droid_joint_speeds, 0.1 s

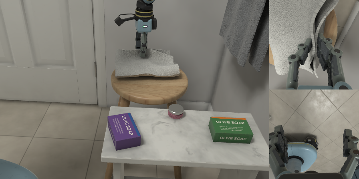R joints 51 0 44 0 -90 0, 628 -242 633, -1 0 -100, 0 -100 0, 104. L joints -32 57 36 112 -46 -20, 0 757 507, 2 -2 -100, -82 57 -3, 6. Torso joints 314. Camera 645 97 955, -60 58 -56, 68 73 4

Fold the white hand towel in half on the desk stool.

[0.00, 0.00, -0.01, -0.01, 0.00, 0.00, 0.00, 0.11, -0.04, -0.12, -0.06, -0.04, -0.07, 1.00, 0.000]
